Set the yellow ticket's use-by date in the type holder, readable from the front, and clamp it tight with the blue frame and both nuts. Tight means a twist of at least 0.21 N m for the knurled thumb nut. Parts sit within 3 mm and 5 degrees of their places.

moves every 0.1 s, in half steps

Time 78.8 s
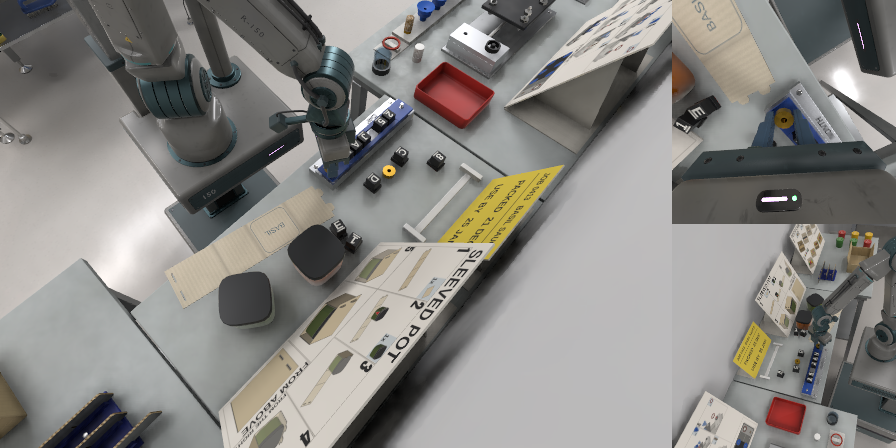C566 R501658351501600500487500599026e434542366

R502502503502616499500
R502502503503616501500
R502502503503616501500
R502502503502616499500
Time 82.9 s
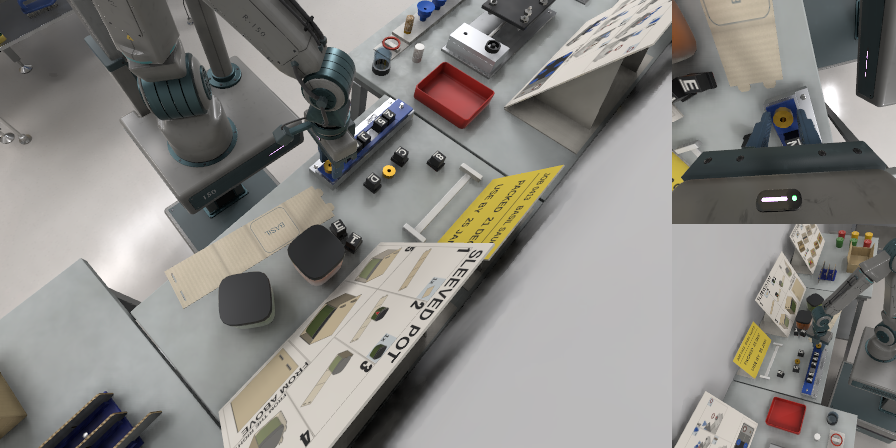C566 R501659351501600501439500579036e435542367

R499500498498386501500
R500500500500386500500e490504468
R500500500500386500500
R499500498500386500500
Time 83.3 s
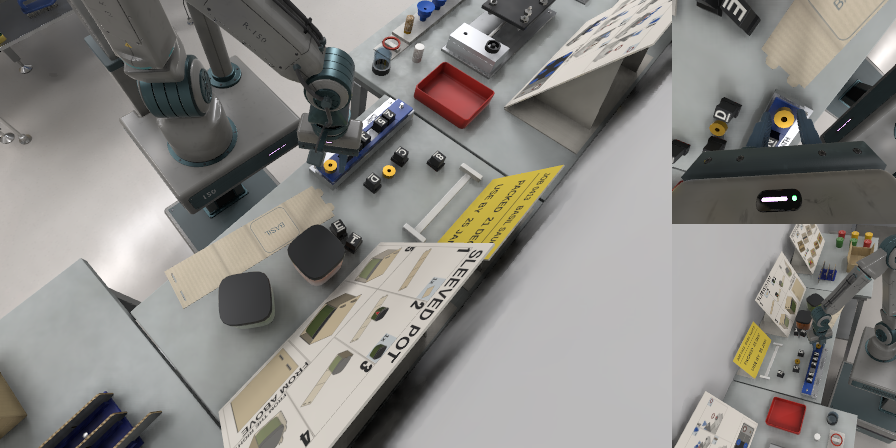C566 R501659351501600501400501507036e433543360

R500500500500384500500e480516440
R500500500500384500500
R500500500499386498500
R500500500499386498500
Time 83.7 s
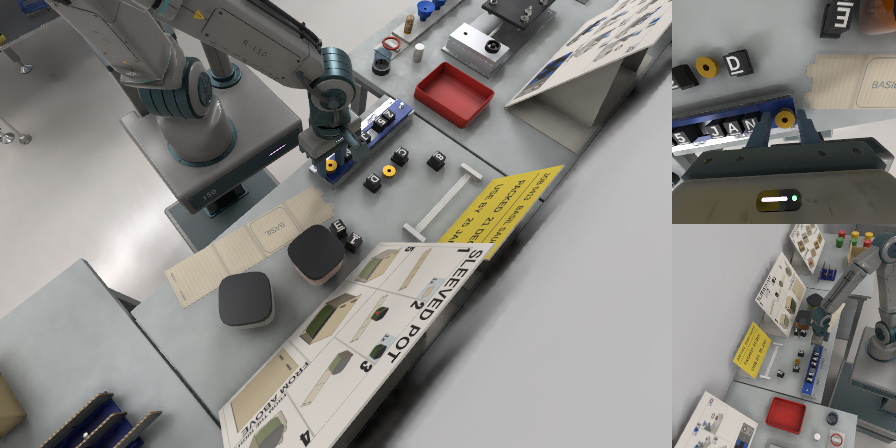C566 R501659351501600501430501429036e430548346

R500500500500386500500
R499500498500388500500
R500500500500412500500e491552419
R500500500500442500478e496556423
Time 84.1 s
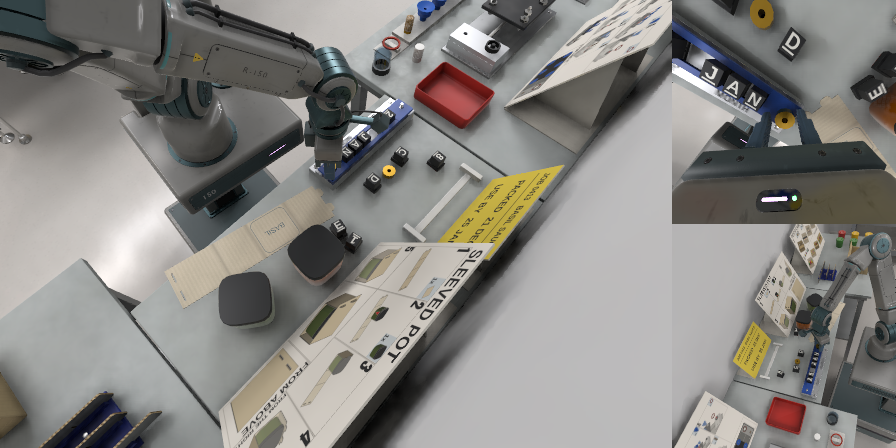C566 R501659351501600501500501400036e427558328

R502500499500470500500
Re499518479
hold
R499500503500504500500
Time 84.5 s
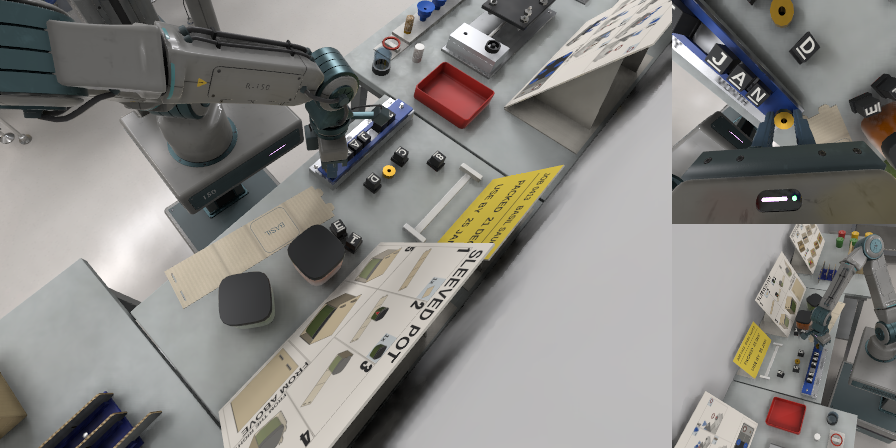C566 R501659351500600501514501401026e426563321

R499500503500540500500
R499500503503584501500
R499500503501610502500
R499500503500616500500
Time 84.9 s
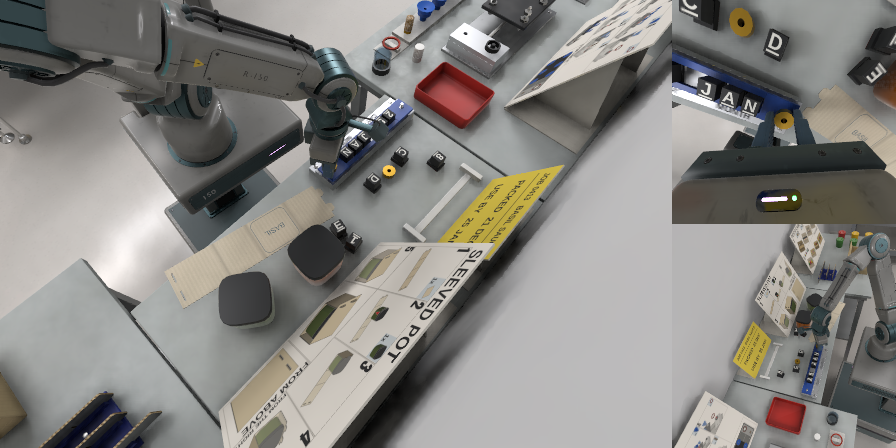C566 R501659351500600501464501407026e427556331

R499500503500618500500
R499500503502618499500
R500500504503618501500
R500500504501618502500
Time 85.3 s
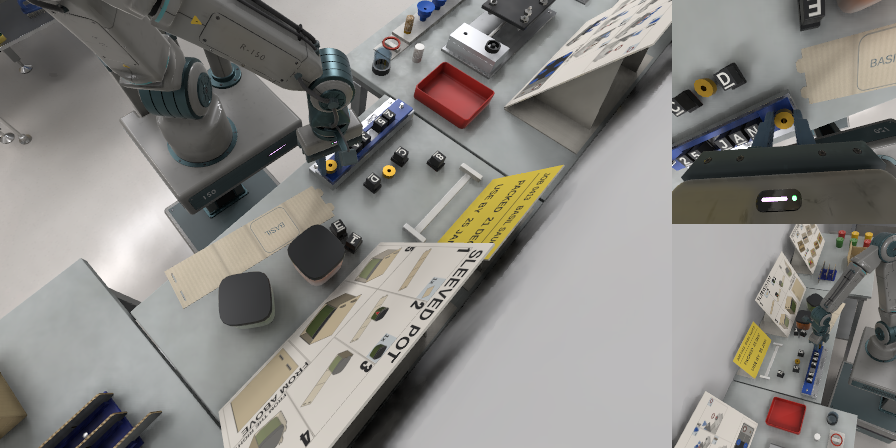C566 R501659351501600501406501467026e430547348

R502500503500618500500
R502500503500618500500
R502500503500616500500
R502500503502616499500
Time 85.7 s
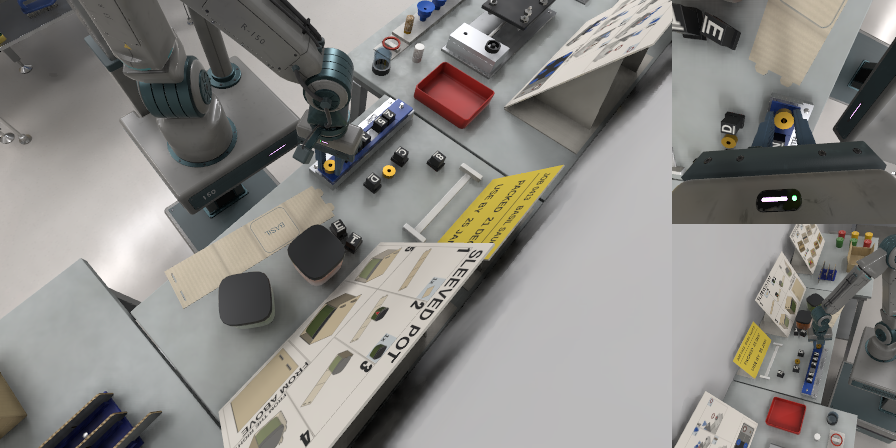C566 R501659351501600500413501550026e434543362

R502500503502618499500
R502500503502618499500
R502500503502618499500
R502500503502618499500
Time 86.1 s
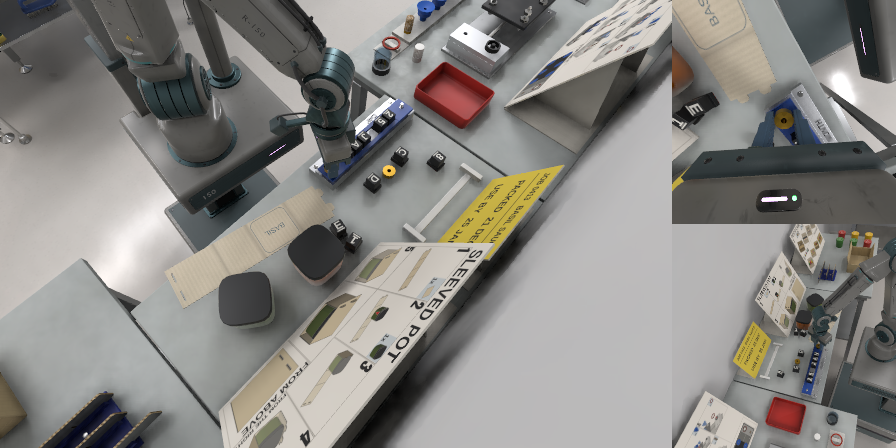C566 R501659351501600500482500598026e436542368

R502500503502618499500
R502500503502618499500
R502500503502616499500
R502500503502616499500
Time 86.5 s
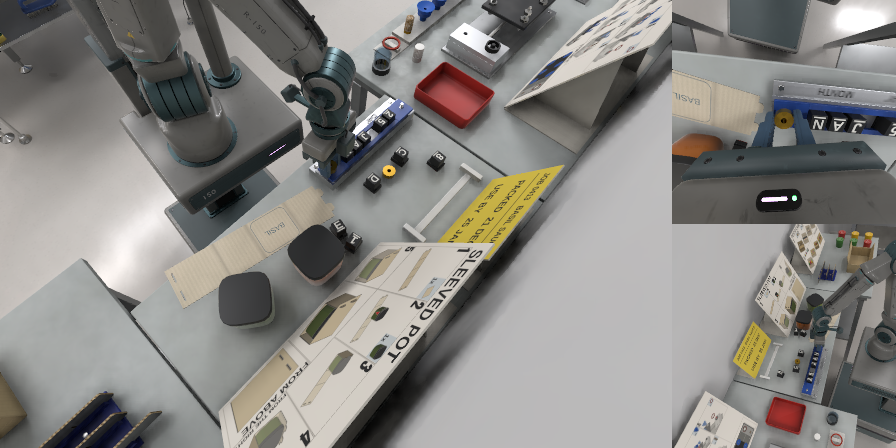C566 R501659351501600499563500578026e437542370

R502500503502618499500
R502500503502618499500
R502500503502618499500
R502500503502618499500
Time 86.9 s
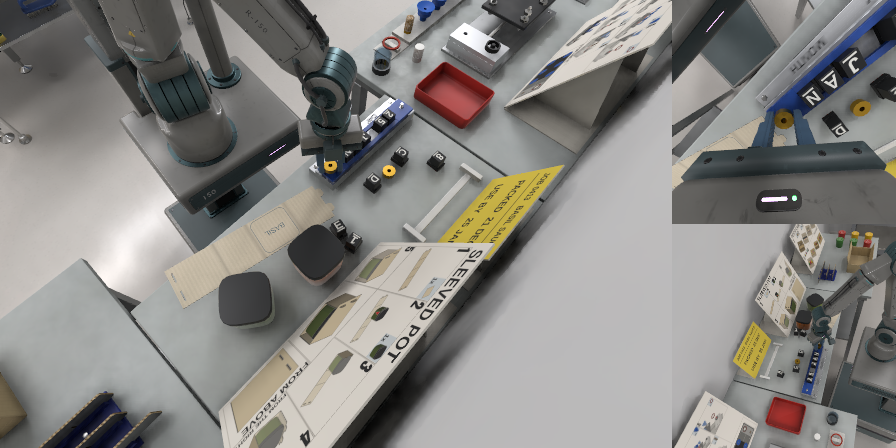C566 R501659351500600499600500503026e437542371

R502500503502618499500
R502500503502616499500
R502500503501616497500
R502500503501614497500
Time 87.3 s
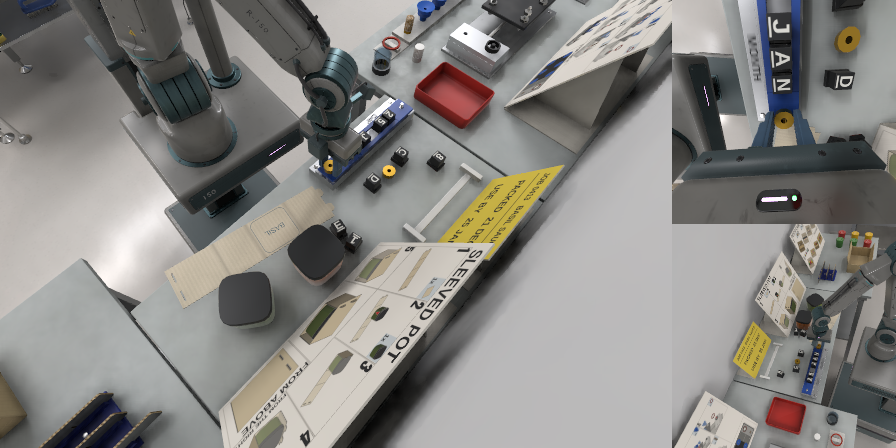C566 R501659351500600500568500426026e438542372

R502500503502580499500
R502500503502534499500
hold
hold
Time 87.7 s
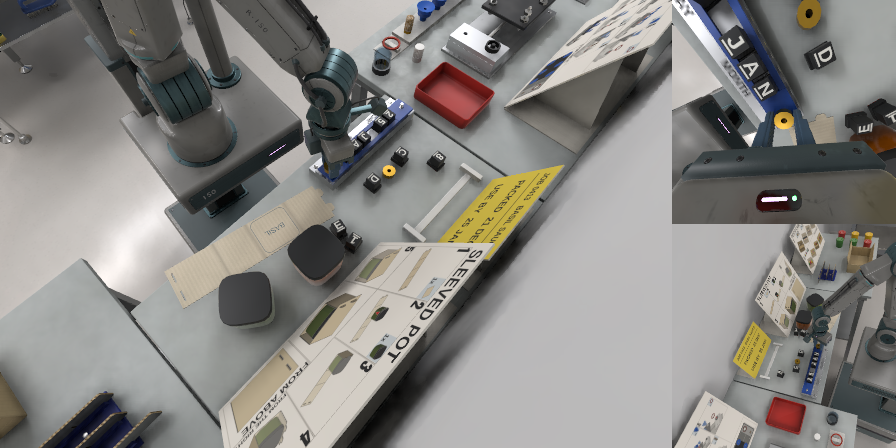C566 R501659351500600500538500407026e438542373

R500500500500500500500
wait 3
R500500500500500500515
R501500502500500500511
hold
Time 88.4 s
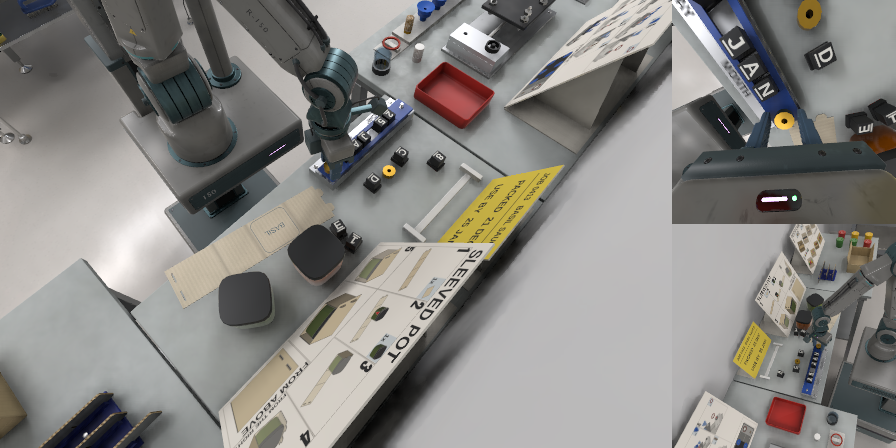C566 R501659351500600500538500407037e438542373

R500500500
R499500498500492500500
R500500500500460500500
R501500502500426500500
